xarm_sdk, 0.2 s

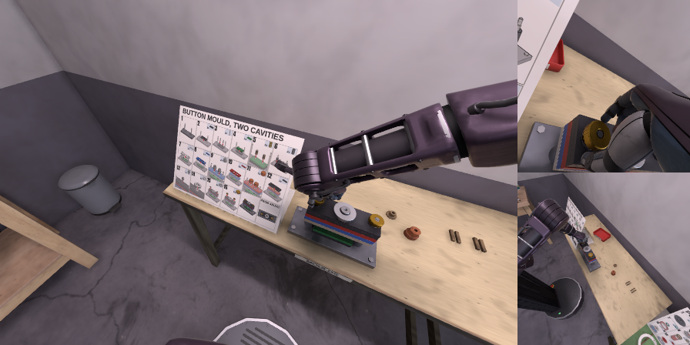R 461 17 150, 1 0 -100, 91 -42 1, 27, tips 13 12 104, 12 67 105, 5 37 62, -8 34 55, -18 33 49. Base. Camera 124 33 561, 63 30 -72, 43 -90 0
arm.set_servo_cartesian([461.3, 16.8, 150.2, 179.5, 0.1, 65.0])
arm.set_gripper_position(288)
arm.move_thumb(12.8, 11.7, 104.2)
arm.move_index(12.5, 66.7, 105.3)
arm.move_middle(4.8, 36.6, 62.1)
arm.move_ring(-8.0, 33.7, 55.4)
arm.move_little(-17.6, 33.2, 49.5)
base.move(0.0, 0.0, 0.0)

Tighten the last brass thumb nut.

arm.set_servo_cartesian([461.6, 17.3, 149.9, 179.6, 0.1, 82.0])
arm.set_gripper_position(284)
arm.move_thumb(13.0, 11.8, 104.2)
arm.move_index(12.4, 67.7, 105.3)
arm.move_middle(4.7, 36.7, 62.2)
arm.move_ring(-8.1, 33.7, 55.6)
arm.move_little(-17.4, 33.3, 49.6)
base.move(0.1, 0.1, 0.0)
